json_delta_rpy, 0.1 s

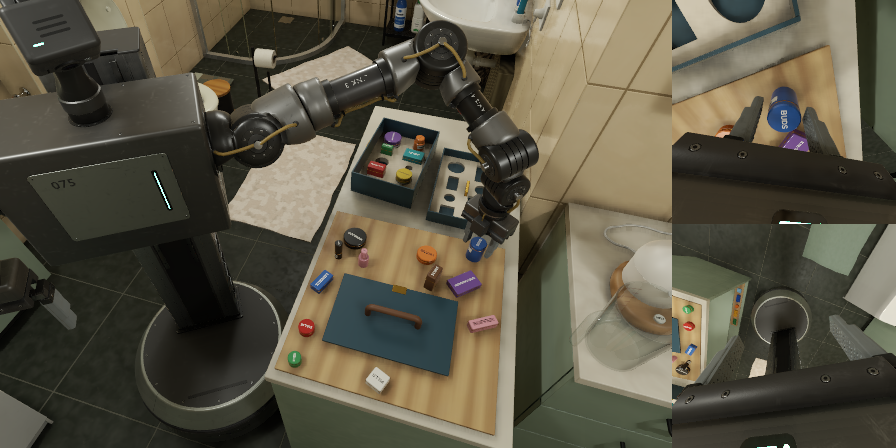R 371 -109 330, 0 0 -100, 0 -100 0, 110. L 243 726 54, 0 0 -100, 91 41 0, 52. Camera 741 224 868, -62 18 -77, 28 96 0

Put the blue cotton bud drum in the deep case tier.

{"left": {"position": {"x": -0.1, "y": -0.4, "z": -0.1}, "grip": 0.11}}
